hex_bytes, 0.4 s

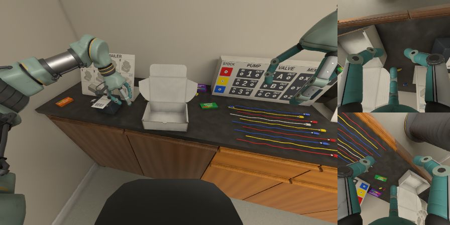R 316 152 252, 0 100 0, -100 0 0, 90, tips 0 -53 147, 46 26 147, -46 26 147. L -215 343 454, 19 98 6, -96 19 -18, 50, tips 0 33 146, 29 -16 147, -28 -17 146. Base. Head 0 43. Camera 490, 0 68 73, 100 0 0

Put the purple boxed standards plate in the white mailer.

7FF7FA8028008008005EB8008008008008008008008008008007FC800800800800A5B8008008008008008008008008009646FBAEA800800
